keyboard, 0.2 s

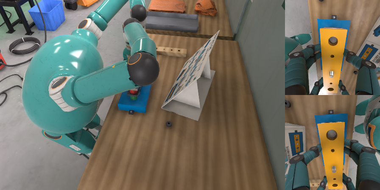R -47 609 743, -1 100 -1, -98 -1 19, 47, tips 0 -32 145, 12 32 146, -12 32 146. L -23 608 874, -1 100 0, 98 1 -20, 47, tips 0 33 145, 12 -32 146, -12 -32 147. Base. Camera 784, -1 71 70, 100 1 0

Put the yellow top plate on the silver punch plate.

R> a1 f9 x15 L> d1 f9 w1 j1 x15
